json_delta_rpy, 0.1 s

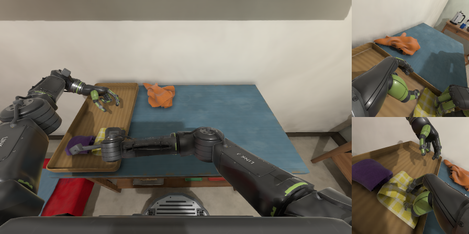R 373 298 786, 3 34 -94, 97 22 11, 24, tips 15 27 124, 24 66 125, 6 67 125, -10 41 66, -21 39 59. L 532 320 865, -57 -53 -63, -75 65 13, 50, tips 15 -15 124, 24 -79 125, 7 -79 125, -10 -40 66, -21 -39 60. Base. Head 0 51. Camera 99 4 1329, 62 0 -78, 0 -100 0

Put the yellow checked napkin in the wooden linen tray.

{"right": {"position": {"x": 0.9, "y": 0.0, "z": 3.9}, "grip": 0.26}}
